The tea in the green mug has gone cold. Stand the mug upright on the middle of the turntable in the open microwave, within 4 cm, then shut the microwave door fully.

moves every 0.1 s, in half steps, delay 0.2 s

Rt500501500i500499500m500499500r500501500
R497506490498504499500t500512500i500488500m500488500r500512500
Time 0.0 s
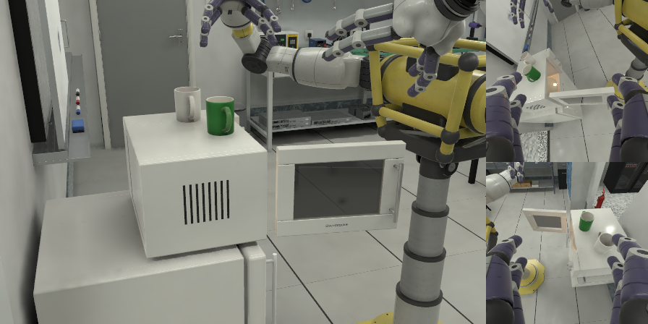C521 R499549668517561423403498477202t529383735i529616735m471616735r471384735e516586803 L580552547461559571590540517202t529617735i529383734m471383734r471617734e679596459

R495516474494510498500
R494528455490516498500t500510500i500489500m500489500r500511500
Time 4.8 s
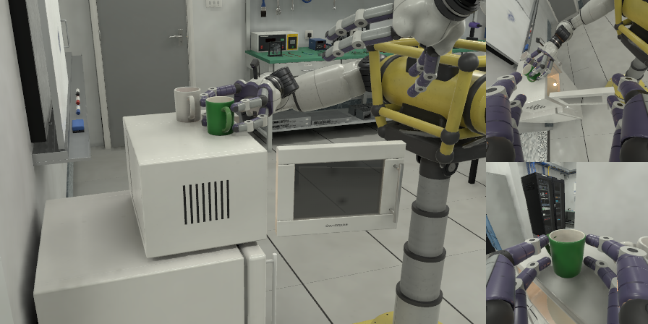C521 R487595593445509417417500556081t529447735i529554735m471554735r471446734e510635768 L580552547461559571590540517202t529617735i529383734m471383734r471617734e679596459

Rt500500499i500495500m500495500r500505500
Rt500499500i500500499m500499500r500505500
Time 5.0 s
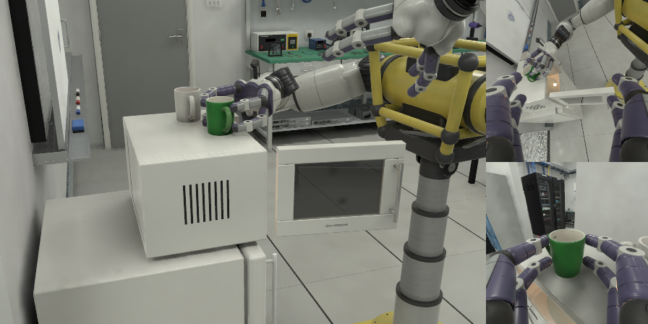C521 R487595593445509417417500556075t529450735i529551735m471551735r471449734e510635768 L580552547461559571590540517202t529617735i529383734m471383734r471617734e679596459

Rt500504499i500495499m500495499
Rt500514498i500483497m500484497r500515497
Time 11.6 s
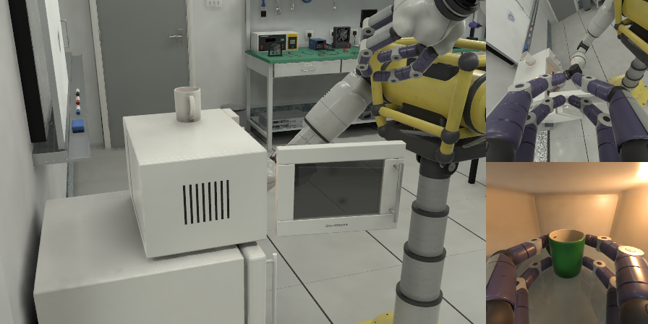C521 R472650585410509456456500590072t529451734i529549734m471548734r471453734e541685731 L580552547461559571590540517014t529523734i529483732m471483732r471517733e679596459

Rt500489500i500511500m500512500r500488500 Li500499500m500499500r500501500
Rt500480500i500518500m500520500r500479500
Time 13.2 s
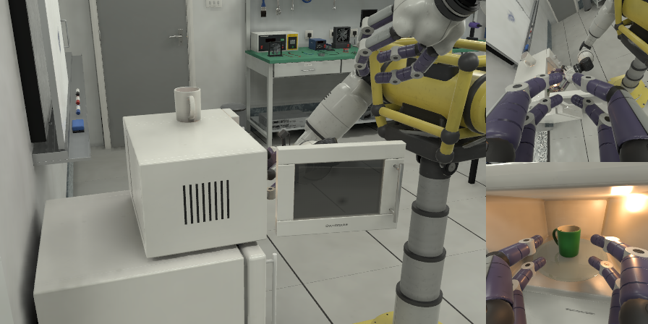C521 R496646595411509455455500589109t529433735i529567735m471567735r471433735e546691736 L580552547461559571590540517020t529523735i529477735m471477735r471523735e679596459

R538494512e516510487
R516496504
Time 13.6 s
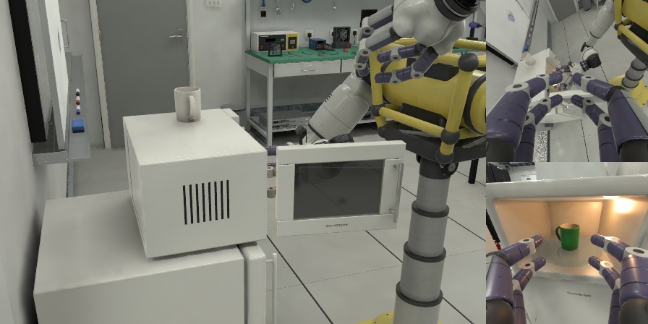C521 R507644599411509456455500589109t529433735i529567735m471567735r471433735e550694735 L580552547461559571590540517020t529523735i529477735m471477735r471523735e679596459

R500500500
R512502507500504500500 L497512497499496497500
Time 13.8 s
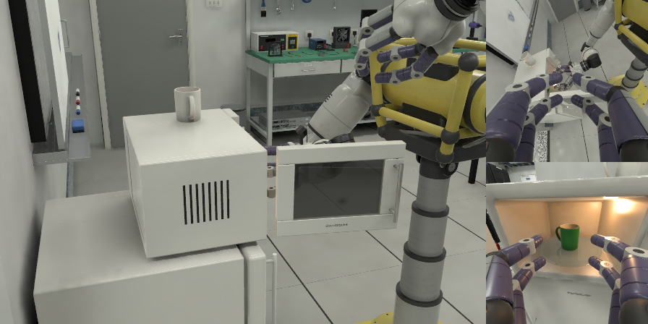C521 R507644599411509456456500590109t529433735i529567735m471567735r471433735e550694734 L580552547461559571590540517020t529523735i529477735m471477735r471523735e679596459

R530506516500510500500e520514480 L491532495501492492500
R549518529500516500500e533522474 L488556491501486485500
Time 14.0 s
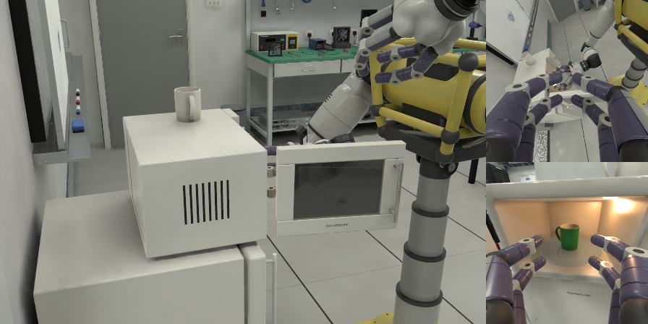C521 R507644599410509456456500590109t529433735i529567735m471567735r471433735e550694734 L580552547461559571590539517020t529523735i529477735m471477735r471523735e679596459

R557532541500520500500e546530475 L482572487501482481500
R558548550501522498500e554536488 L481584489501480479500
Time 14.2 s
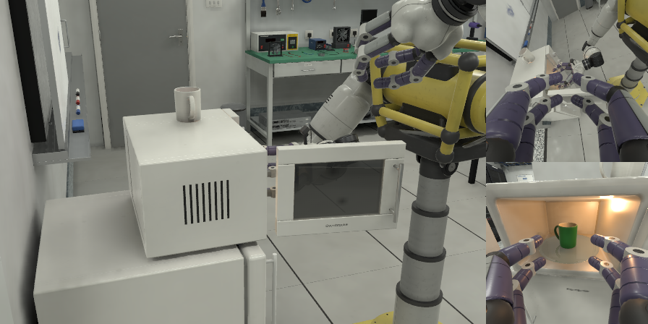C521 R511645602409509460460500591108t529433735i529567735m471567735r471433735e552695733 L579557547461560569591536520020t529523735i529477735m471477735r471523735e681597459

R555564557501522498500e556538504 L480592490500478477500
R545572557501520498500e552534522 L480592490500478477500
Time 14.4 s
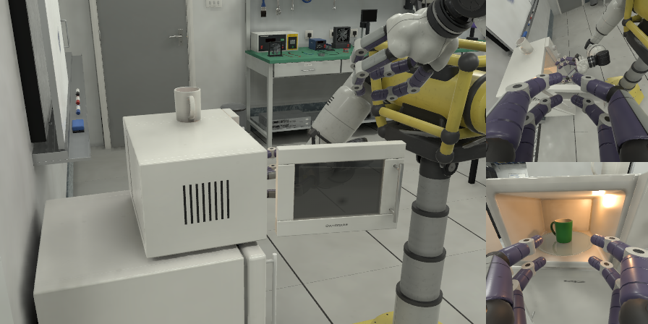C521 R517649607406509466466500594109t529433735i529567735m471567735r471433735e556698731 L577565545461563567592529527020t529523735i529477735m471477735r471523735e683598458

R535580560501518498500e548532537 L479594494501478475500
R528586557501514498500e544528547 L479596494500476477500
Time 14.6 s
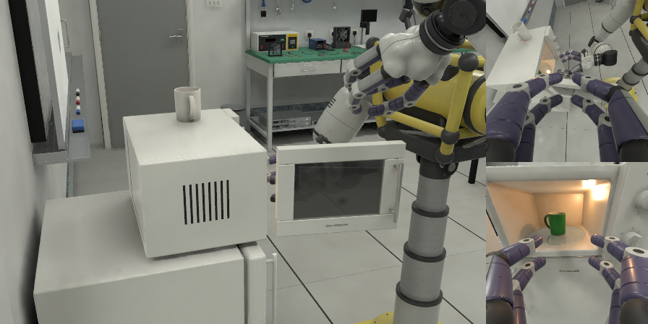C521 R522654612405510470470500595109t529433735i529567735m471567735r471433735e562702732 L575573544461565565592523533020t529523735i529477735m471477735r471523735e686600458

R521588557501512496500e539526555 L480596490497474480500
R519592558503510497500e536520558 L481594482494472481500
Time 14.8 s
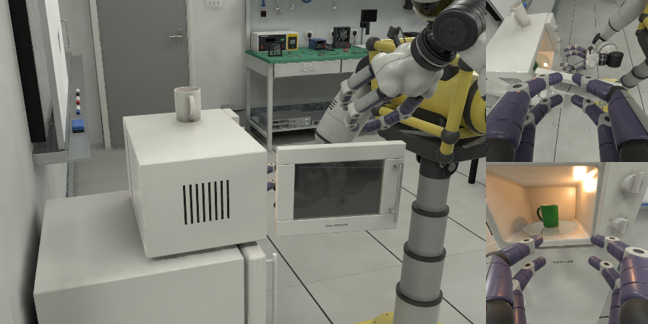C521 R526664620403510477477501597109t529433735i529567735m471567735r471433735e567705737 L572585543462569562590512542020t529523735i529477735m471477735r471523735e688602458

R513590556503510497500e532516561 L482590478493472485500
R511594555501508496500e532512563 L481588478492470486500
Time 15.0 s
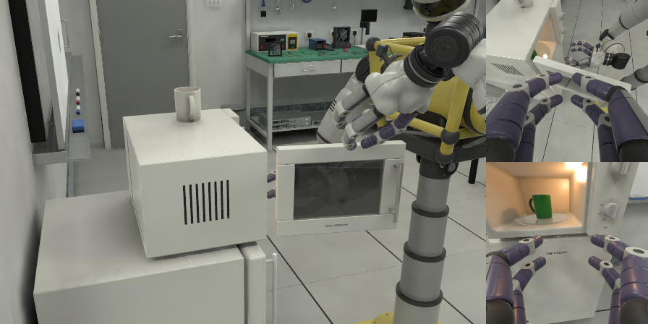C521 R528673626403511480480501598109t529433735i529567735m471567735r471433735e571708743 L570596542462572558586505550020t529523735i529477735m471477735r471523735e691604458

R510590553501506496500e529510564 L484584481492472488500
R505586549501506496500e544514564 L484574496492476493500
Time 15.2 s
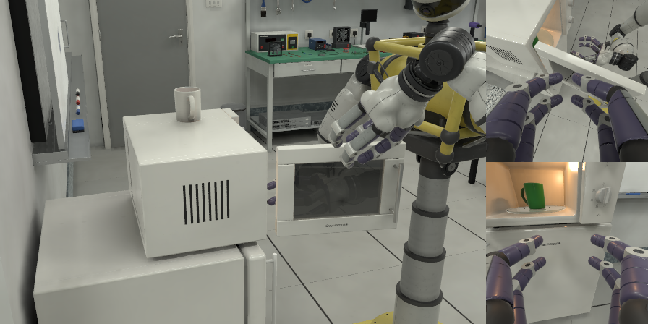C521 R530683632402512483483500598109t529433735i529567735m471567735r471433735e574710750 L568606539461576552581501559020t529523735i529477735m471477735r471523735e693605458

R502580546e575522562 L485566518493480495500
R503564537501504496500e586524556 L488540538494488498500
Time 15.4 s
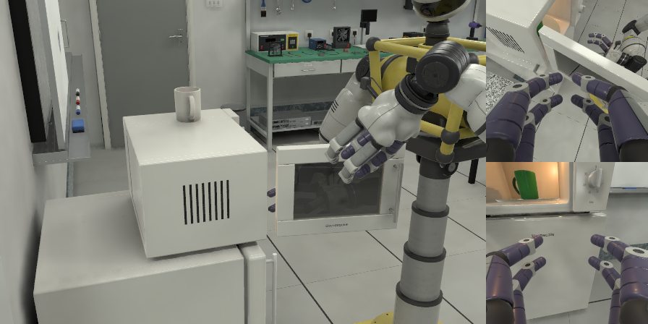C521 R531693638402512484484500599109t529433735i529567735m471567735r471433735e577711758 L566615537459579546575499566020t529523735i529477735m471477735r471523735e695606458

R504550529e580520543 L491520548
R500530517e553512529 L492506548498496499500
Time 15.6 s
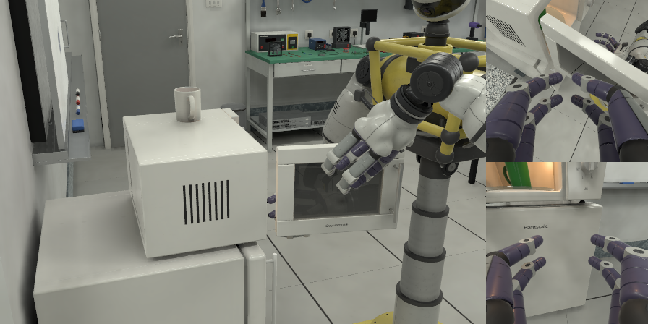C521 R530699641402513486486500599109t529433735i529567735m471567735r471433735e583713765 L565620539458580543571499570020t529523735i529477735m471477735r471523735e695607458

L500502545500494500500
L503498548500490500500
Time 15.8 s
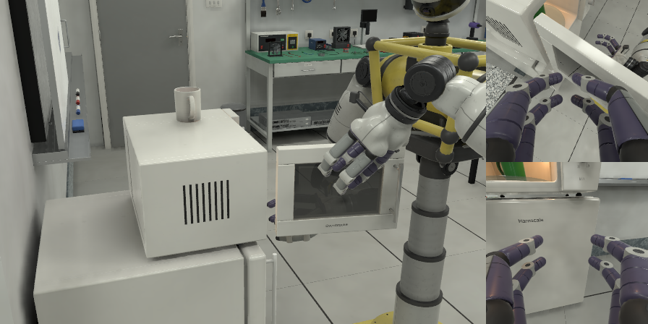C521 R531705645402514487487500599109t529433735i529567735m471567735r471433735e592715769 L563623545457581541569500572020t529523735i529477735m471477735r471523735e692607458

L503498555500488500500
L498500568502482501500
